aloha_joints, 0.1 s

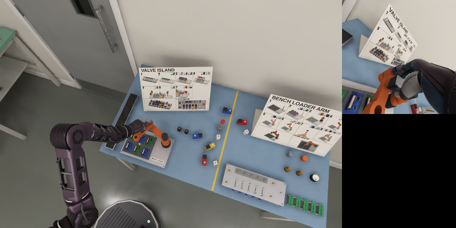R joints 144 32 121 121 -140 28 -9, 184 -595 1003, -18 -19 -96, -7 -98 21, 21, tips 13 22 104, 20 54 105, 5 56 106, -9 36 47, -19 35 42. Torso joints 689. Base. Camera -213 -395 2076, 27 -31 -91, -80 -60 -3
[2.521, 0.565, 2.114, 2.107, -2.436, 0.497, -0.154, 0.26, 0.013, 0.022, 0.104, 0.020, 0.054, 0.105, 0.005, 0.056, 0.106, -0.009, 0.036, 0.047, -0.019, 0.035, 0.042, 0.689, 0.000, 0.000, 0.000]

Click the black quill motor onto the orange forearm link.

[2.524, 0.556, 2.108, 2.107, -2.433, 0.487, -0.158, 0.07, 0.016, 0.048, 0.094, 0.018, 0.041, 0.100, 0.005, 0.044, 0.100, -0.009, 0.036, 0.047, -0.018, 0.035, 0.043, 0.689, 0.000, 0.000, 0.000]
